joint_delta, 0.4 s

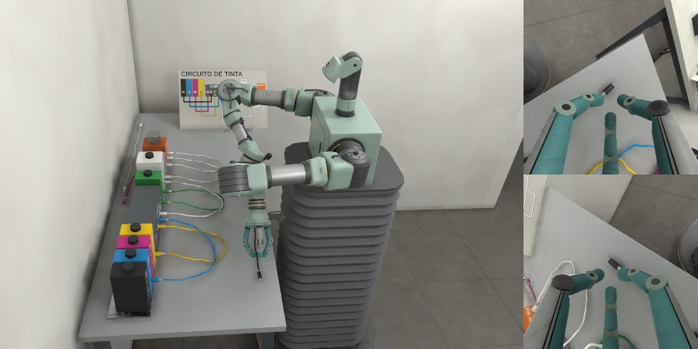R joints 94 21 -133 130 117 -114 60, 319 -264 68, 0 -64 -77, 1 77 -64, 24, tips 0 -20 147, 17 10 147, -17 10 147. L joints 94 12 -131 126 123 -112 62, 318 214 69, -2 64 -77, -2 77 64, 24, tips 0 20 147, 17 -10 147, -18 -10 147. Torso joints 427. Base. Camera 470 1367 1181, -11 -82 -56, -99 10 4

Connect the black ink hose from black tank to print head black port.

R419543508464439458493500t500500500i500500500m500501500 L439534476466427498485501t500500500i500499500m500500501 B500500500
